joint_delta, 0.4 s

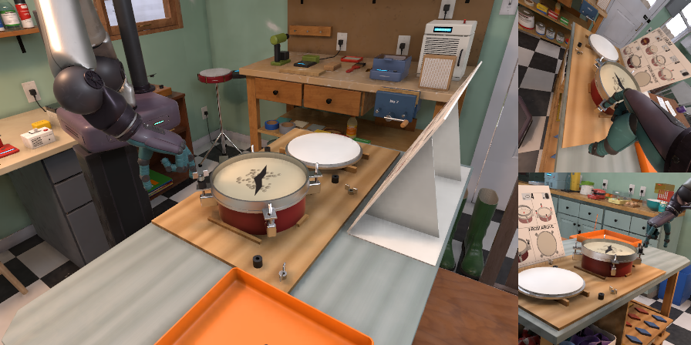R joints 32 28 10 110 41 54 -122, 451 -49 117, 0 0 -100, 33 94 0, 54, tips 15 -1 124, 16 92 125, 7 43 74, -10 40 66, -21 39 60. Torso joints 754. Base. Camera 1024 -319 469, -64 58 -50, 69 72 -5

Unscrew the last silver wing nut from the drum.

R496513498476495506511499t500500500i498499501m500500500r500500500l500500499 B500500500
